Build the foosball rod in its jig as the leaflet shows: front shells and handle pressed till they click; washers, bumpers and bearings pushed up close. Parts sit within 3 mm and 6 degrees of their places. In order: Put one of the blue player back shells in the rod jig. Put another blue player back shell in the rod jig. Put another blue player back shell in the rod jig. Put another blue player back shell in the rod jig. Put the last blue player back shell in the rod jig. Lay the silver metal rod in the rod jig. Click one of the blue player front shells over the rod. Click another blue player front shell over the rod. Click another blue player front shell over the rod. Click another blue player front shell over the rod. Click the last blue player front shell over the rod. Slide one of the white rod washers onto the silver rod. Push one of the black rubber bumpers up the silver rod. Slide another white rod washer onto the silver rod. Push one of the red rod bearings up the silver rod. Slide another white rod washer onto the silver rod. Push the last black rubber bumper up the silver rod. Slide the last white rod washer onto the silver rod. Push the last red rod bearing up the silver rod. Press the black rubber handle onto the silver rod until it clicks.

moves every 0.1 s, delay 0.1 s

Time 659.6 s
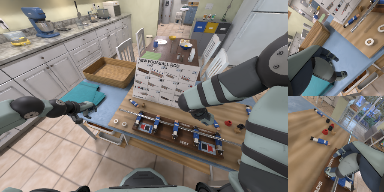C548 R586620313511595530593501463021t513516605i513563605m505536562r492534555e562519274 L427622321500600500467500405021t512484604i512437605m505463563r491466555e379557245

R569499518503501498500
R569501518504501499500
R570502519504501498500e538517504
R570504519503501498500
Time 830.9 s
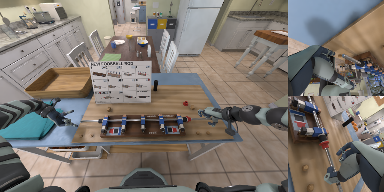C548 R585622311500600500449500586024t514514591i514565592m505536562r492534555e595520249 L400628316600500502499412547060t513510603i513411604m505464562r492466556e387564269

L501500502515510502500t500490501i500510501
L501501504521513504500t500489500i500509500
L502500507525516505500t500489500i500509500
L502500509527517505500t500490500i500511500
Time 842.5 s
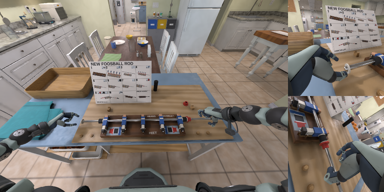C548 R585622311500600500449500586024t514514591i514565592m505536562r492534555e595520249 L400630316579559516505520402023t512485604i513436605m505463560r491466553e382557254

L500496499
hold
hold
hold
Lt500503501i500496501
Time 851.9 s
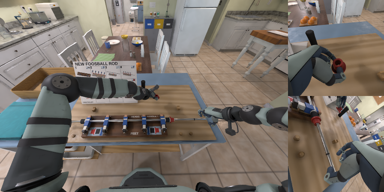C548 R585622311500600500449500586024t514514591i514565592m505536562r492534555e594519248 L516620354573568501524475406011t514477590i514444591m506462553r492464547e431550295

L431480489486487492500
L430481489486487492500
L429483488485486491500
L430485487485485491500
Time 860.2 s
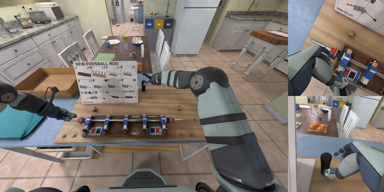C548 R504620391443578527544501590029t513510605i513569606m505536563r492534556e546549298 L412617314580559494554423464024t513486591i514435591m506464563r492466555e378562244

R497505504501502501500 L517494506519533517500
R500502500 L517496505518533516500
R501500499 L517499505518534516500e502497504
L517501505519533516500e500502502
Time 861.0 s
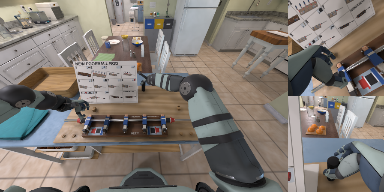C548 R500622395443576531548500588029t513510605i513569606m505536563r492534556e542555299 L424618319519597485498485401024t513486591i514435591m506464563r492466555e379560246

L512510502513524512500
L509508501509517508500
L505504500506509505500
L502501499503503502500
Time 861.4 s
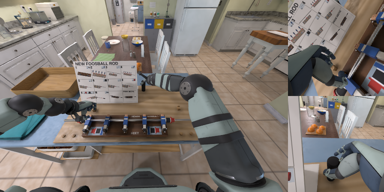C548 R500622395443576531548500588029t513510605i513569606m505536563r492534556e542555300 L427622321501600499469499405024t513486591i514435591m506464563r492466555e378562246

hold
hold
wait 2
R502499499
hold
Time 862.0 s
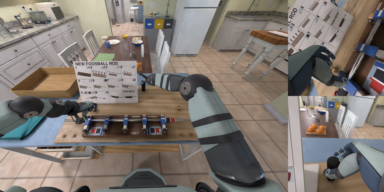C548 R501622395443576531548500588029t513510605i513569606m505536563r492534556e542555300 L427622321500600500468500405024t513486591i514435591m506464563r492466555e378562245

hold
hold
R502502499
R503505499500501500500
R504510498
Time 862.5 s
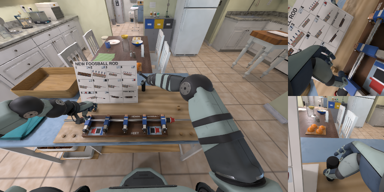C548 R501623396443576532548500587029t513510605i513569606m505536563r492534556e542555300 L427622321500600500468500405024t513486591i514435591m506464563r492466555e378562245

R503514498500501500500
R502517498
R501516499t500502500i500498500
R501512499t500506500i500495500
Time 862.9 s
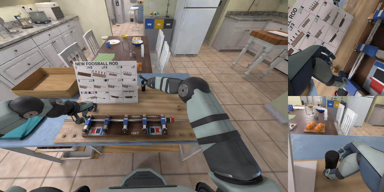C548 R502630395443576532549500587029t513511605i513568606m505536563r492534556e542560301 L427622321500600500468500405024t513486591i514435591m506464563r492466555e378562245

R501506499t500509500i500492500
R501503498t500511500i500490500
R501501498t500505500i500494500
Rt501505499i501493499m500500499r500500499
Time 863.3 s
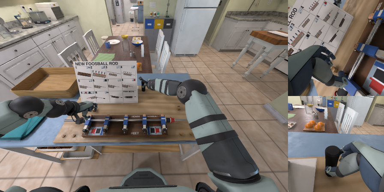C548 R502632395443576532549500587016t513519605i513560606m505536563r492534556e541561301 L427622321500600500468500405024t513486591i514435591m506464563r492466555e378562245

R501500499t501513496i502486496m500500497r500500497
Rt502521493i503479493
Rm500500497
R501498499t502522493i503479493m500500497r500500498
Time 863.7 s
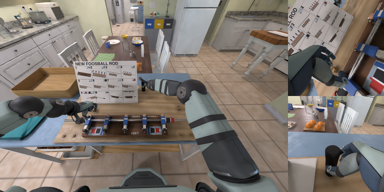C548 R502632395443576532549500587014t513520604i513558605m505537560r492534553e541561301 L427622321500600500468500405024t513486591i514435591m506464563r492466555e378562245

R501495499r500500498
R502491499i503478493m500500497r500500498
R510486497498503503500r500500498
R520484494495506506500
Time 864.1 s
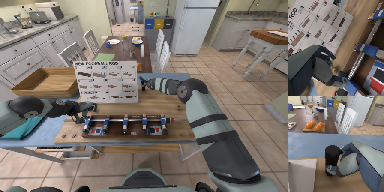C548 R502630395443576532549501587014t513521604i514558605m505537557r492534551e542560301 L427622321500600500468500405024t513486591i514435591m506464563r492466555e378562245

R536484490491510510500m500500498r500500498
R549488485487513514500
R560492479483516517500
R564496475481517518500i501478492m500501498r500501498
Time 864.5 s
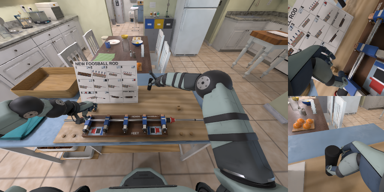C548 R521624389435569530563527573014t513521604i515558605m505537555r492534549e559549298 L428622321500600500468500405024t513486591i514435591m506464563r492466555e378562245

R565499471481518519500
R564501468482518518500
R563502466482517518500
R562502464482517518500r500501499
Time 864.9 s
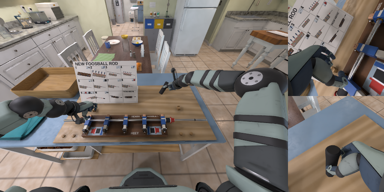C548 R548624377425558532566561544014t513521604i512558605m505538553r492535548e583545290 L427622321500600500468500405024t513486591i514435591m506464563r492466555e377562245

R562504462483517517500
R560505461483516516500
R558505459483516516500
R557506457483516516500
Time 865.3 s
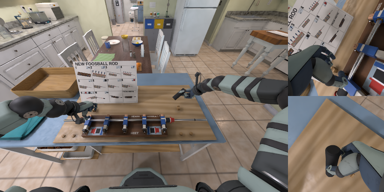C548 R573626360420547538554583510014t513521604i512558605m505538553r492536547e603547276 L427622321500600500468500405024t513486591i514435591m506464563r492466555e377562245

R556507456484516516500
R555507455484515516500
R553508454485515515500
R552509453485515515500
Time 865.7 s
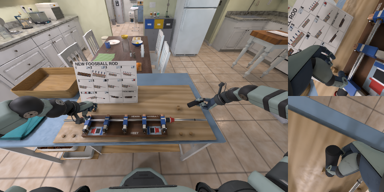C548 R593629344420538546535592483014t513521604i512558605m505538553r492536547e614552265 L427622321500600500468500405024t513486591i514435591m506464563r492466555e377562246

R549509452485514514500
R546509453486513513500
R535507459489511511500
R523505468492508508500
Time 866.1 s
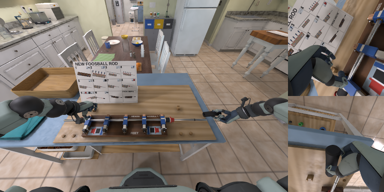C548 R614634323423531556507591458014t513521604i512558605m505538553r492536547e623559250 L427622322500600500468500405024t513486591i514435591m506464563r492466555e377562246

R510503480495504505500
R501501490497502502500
hold
R499499498
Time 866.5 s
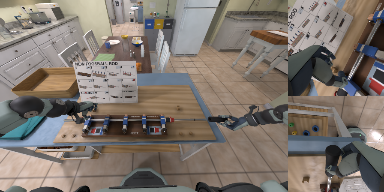C548 R617635318424530557500588453014t513521604i512558605m505538553r492536547e624561248 L427622322500600500468500405024t513486591i514435591m506464563r492466555e377562246

hold
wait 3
R499498499
R498498498
hold
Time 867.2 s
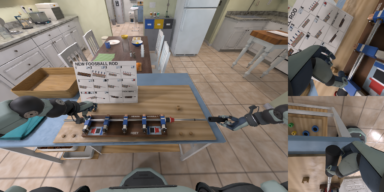C548 R617635318424531557500588453014t513521604i512558605m505538553r492536547e624561247 L427622322500600500468500405024t513486591i514435591m506464563r492466555e377562246

Rt501521493r500501500
hold
hold
R497499499
R494499499500500499500
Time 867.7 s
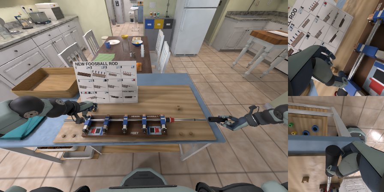C548 R616635318424531557500588453014t513521604i512558605m505538553r492537547e624561247 L427622322500600500468500405024t513486591i514435591m506464563r492466555e377562246

R490500498500499498500
R486499498
R485499498
R485499499
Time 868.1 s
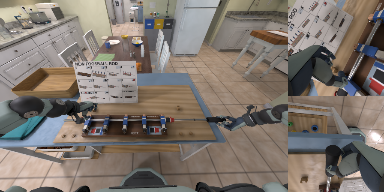C548 R612635318424532557502588453014t513521604i512558605m505538553r492537547e624561245 L427622322500600500468500405024t513486591i514435591m506464563r492466555e377562246

R482499499
R479499499e501499495
R476499499500500499500e497488499
R474499499e495482501
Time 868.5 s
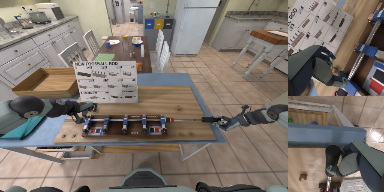C548 R604635318424532557502588453014t513521604i512558605m505538553r492537547e624560243 L427622322500600500468500405024t513486591i514435591m506464563r492466555e377562246

R475499498e496486501
R478499498t500521493e497492502
R483499498e499496500
R487499498e499498501
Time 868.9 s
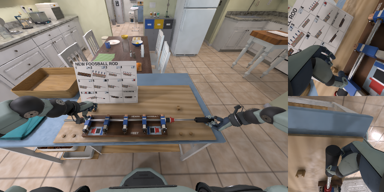C548 R595635318424533557503588453014t513521604i512558605m505538553r492537547e623556244 L427622322500600500468500405024t513486591i514435591m506464563r492466555e377562246

R490499499t502522493i504479492e499497501
R491499499e498497504
Re499498502
hold
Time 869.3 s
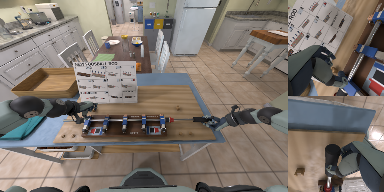C548 R591635318425533557503588453013t515521604i514557605m505538553r492537547e622554244 L427622322500600500468500405024t513486591i514435591m506464563r492466555e376562246

hold
R494499499
hold
R496499499
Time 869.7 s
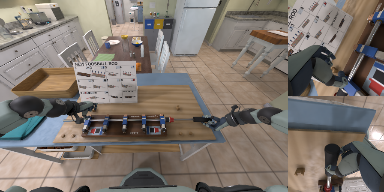C548 R592635318425533557503588453014t515520604i514557605m505538553r492537547e622554244 L427622322500600500468500405024t513486591i514435591m506464563r492466555e376562246

R499499499e499498503
R502499499e498496504
R505499499e497495505
R506499499e498496503
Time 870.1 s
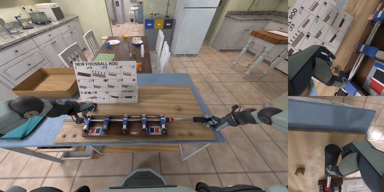C548 R593635318424533557503588453014t514520604i514558605m505538553r492537547e622552245 L427622322500600500468500405024t513486591i514435591m506464563r492466555e377562246

Re499498501
hold
hold
hold
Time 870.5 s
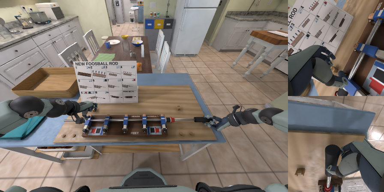C548 R594635318424533557503588453014t513521604i514558605m505538553r492537547e622552245 L427622322500600500468500405024t513486591i514435591m506464563r492466555e377562246

R501499499
R499500499e498496503
R498499499e497494504
R497499499e497495504
Re498498503
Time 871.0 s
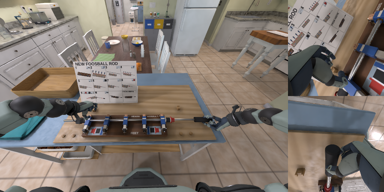C548 R594635318424533557503588453014t513521604i514558605m505538553r492537547e621551246 L427622322500600500468500405024t513486591i514435591m506464563r492466555e377562246

hold
R498499499
hold
hold
Rt502519494i502481494
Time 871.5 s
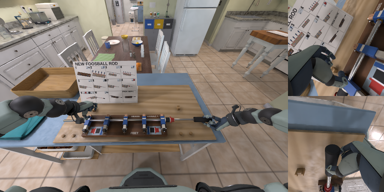C548 R593635318424533557503588453014t514521604i514558605m505538553r492537547e620550247 L427622322500600500468500405024t513486591i514435591m506464563r492466555e377562246

Rt500507499i500493499
Rt500499500i500501500
hold
Ri500501500
Rt499499500
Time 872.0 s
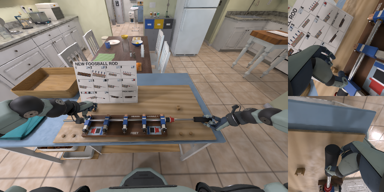C548 R593635318424533557503588453017t514519604i514560605m505538553r492537547e620550247 L427622322500600500468500405024t513486591i514435591m506464563r492466555e377562246

Rt499498500i500502500
Rt499492500i500506500m500499502r500499502
Rt499490500i499511500m500500505r500499504
Ri499508500m500500505r500499504
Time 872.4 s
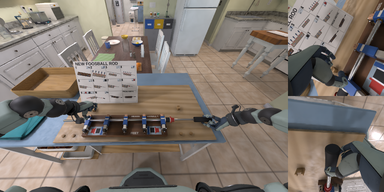C548 R593635318424533557503588453026t513513605i514566606m505537555r492536548e620550247 L427622322500600500468500405024t513486591i514435591m506464563r492466555e377562246

Rt500496500i499504500m500500505r500499505
Rm500500505r500499504
Rm500499504r500499504
Rr500499503
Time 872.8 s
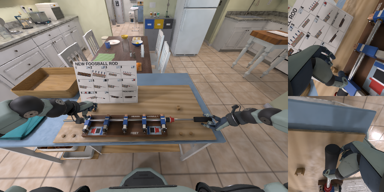C548 R593635318424533557503588453032t513509605i513570606m505537560r492535553e620550247 L427622322500600500468500405024t513486591i514435591m506464563r492466555e377562246

R500499497m500500501e498496502
R501497494e497492500
R501495491e496490497
R503490486e492483496
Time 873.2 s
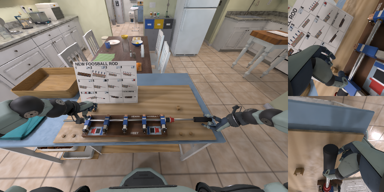C548 R593634316424533557503588453032t513509605i513570606m505537562r492534555e619547246 L427622322500600500468500405024t513486591i514435591m506464563r492466555e377562246

R505485480e484471498
R511474476e475460502
R515464474e468457503
R517455475e466461503
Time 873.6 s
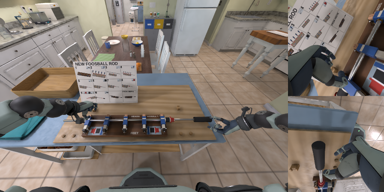C548 R598624307425533557503588453032t513509605i513570606m505537562r492534555e609532246 L427622322500600500468500405024t513486591i514435591m506464563r492466555e377562246

R518452478500500501500e469470502
R516459484e478480502
R511472489e488490501
R506486494e495496501
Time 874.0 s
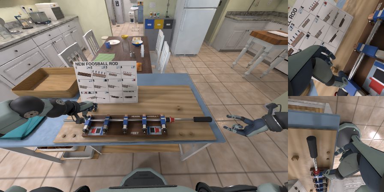C548 R604607300425533557503588453032t513509605i513570606m505537562r492534555e599522247 L427622322500600500468500405024t513486591i514435591m506464563r492466555e377562246

R502495498
hold
hold
hold
hold
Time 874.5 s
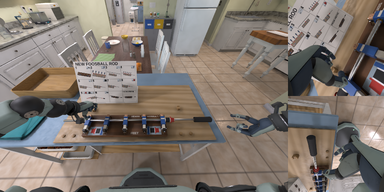C548 R604606299424533557503588453032t513509605i513570606m505537562r492534555e599522247 L427622322500600500468500405024t513486591i514435591m506464563r492466555e377562246

R500500499
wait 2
R500500499 L490497498
L478493497
L460488495
L444484494500501500500
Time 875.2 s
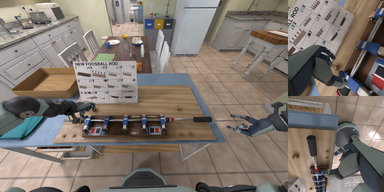C548 R604606299424533557502588453032t513509605i513570606m505537562r492534555e599522246 L421620321500600500468500405024t513486591i514435591m506464563r492466555e375568240

L433481493
L429479492
L430479492
L437481493
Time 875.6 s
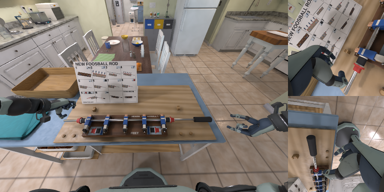C548 R605606299424533557503588453032t513509605i513570606m505537562r492534555e599522247 L397613319501600500467501406024t513486591i514435591m506464563r492466555e374576235

L453485494
L469489496
L485494498
hold
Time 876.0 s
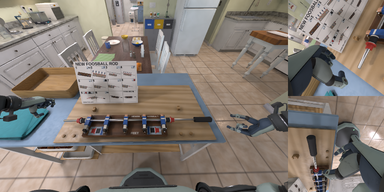C548 R605606299424533557503588453032t513509605i513570606m505537562r492534555e599522247 L375607317501600500467501406024t513486591i514435591m506464563r492466555e374574235

hold
hold
hold
hold
